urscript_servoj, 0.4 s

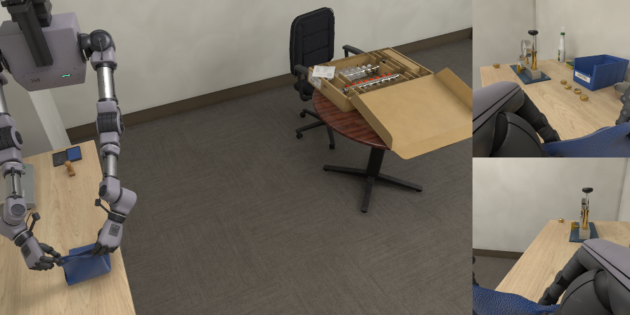R joints 48 -7 25 50 -34 -21, 708 -49 143, 7 63 -77, 99 4 13, 1, tips 15 30 125, 20 46 124, 5 45 63, -12 43 56, -28 40 50. L joints 44 -5 34 48 -39 -18, 702 71 145, 6 -62 -78, -99 6 -13, 1, tips 14 -29 125, 20 -45 124, 5 -45 63, -12 -43 56, -28 -40 51. Torso joints 718. Base. Camera 1688 396 1322, -74 17 -65, 25 97 -4
servoj([0.8425, -0.1147, 0.4419, 0.8773, -0.5910, -0.3743]) # right
rq_move(253) # right
set_thumb([0.015, 0.030, 0.125]) # right
set_index([0.020, 0.046, 0.124]) # right
set_middle([0.005, 0.045, 0.063]) # right
set_ring([-0.012, 0.043, 0.056]) # right
set_little([-0.028, 0.040, 0.050]) # right
servoj([0.7688, -0.0844, 0.5908, 0.8325, -0.6754, -0.3209]) # left
rq_move(253) # left
set_thumb([0.014, -0.029, 0.125]) # left
set_index([0.020, -0.045, 0.124]) # left
set_middle([0.005, -0.045, 0.063]) # left
set_ring([-0.012, -0.043, 0.056]) # left
set_little([-0.028, -0.040, 0.051]) # left
set_torso([0.718])
set_base([0.000, 0.000, 0.0000])

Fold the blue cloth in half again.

servoj([0.5427, -0.1351, 0.9039, 0.7412, -0.6692, -0.2623]) # right
rq_move(255) # right
set_thumb([0.016, 0.044, 0.121]) # right
set_index([0.019, 0.034, 0.119]) # right
servoj([0.5256, -0.0988, 0.9441, 0.7705, -0.7147, -0.2789]) # left
rq_move(255) # left
set_thumb([0.016, -0.043, 0.121]) # left
set_index([0.019, -0.035, 0.119]) # left
